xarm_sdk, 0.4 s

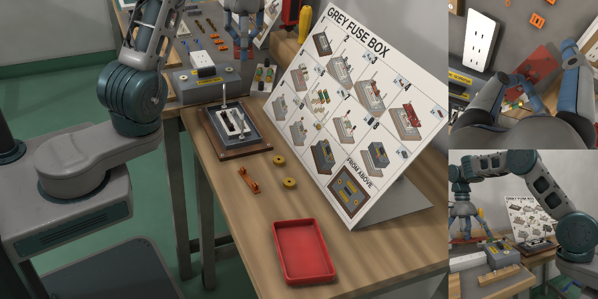R 623 218 80, -1 -1 -100, 87 -49 -1, 0, tips 0 -8 158, 98 0 156, 0 10 158, -97 0 156. Base. Camera 29 -737 633, 37 66 -65, 87 -49 0
arm.set_servo_cartesian([622.8, 218.4, 80.0, -179.5, 0.7, 60.8])
arm.set_gripper_position(0)
arm.move_thumb(0.0, -7.9, 157.8)
arm.move_index(97.6, 0.0, 155.5)
arm.move_middle(0.0, 9.9, 157.6)
arm.move_ring(-97.1, 0.0, 155.6)
base.move(0.0, 0.0, 0.0)

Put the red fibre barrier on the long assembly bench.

arm.set_servo_cartesian([636.1, 235.8, 32.9, -180.0, 0.2, 59.8])
arm.move_thumb(0.0, 1.2, 153.3)
arm.move_middle(0.0, -1.7, 151.2)
arm.move_ring(-96.9, 0.0, 155.7)
